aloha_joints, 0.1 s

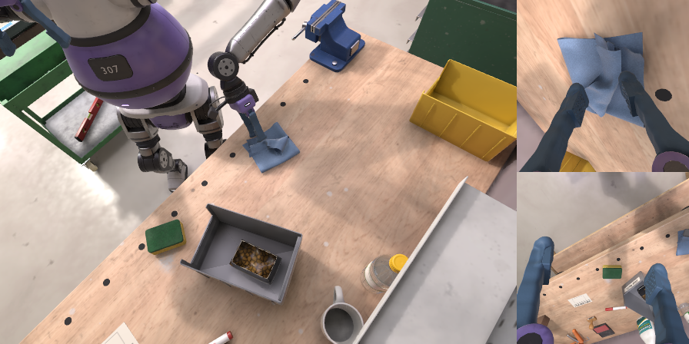R joints 127 5 -83 80 125 -105 82, 375 31 421, 0 0 -100, 0 100 0, 100. L joints 96 85 -120 135 -142 72 5, 391 419 54, 46 29 -84, -71 -45 -54, 36. Torso joints 280. Camera 896 475 783, -46 -7 -89, 6 99 -11
[1.670, 1.490, -2.101, 2.357, -2.482, 1.261, 0.095, 0.36, 2.210, 0.091, -1.447, 1.391, 2.186, -1.829, 1.423, 1.00, 0.280]

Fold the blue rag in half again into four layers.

[1.717, 1.506, -2.054, 2.363, -2.305, 1.303, 0.008, 0.36, 2.210, 0.091, -1.447, 1.391, 2.186, -1.829, 1.423, 1.00, 0.280]
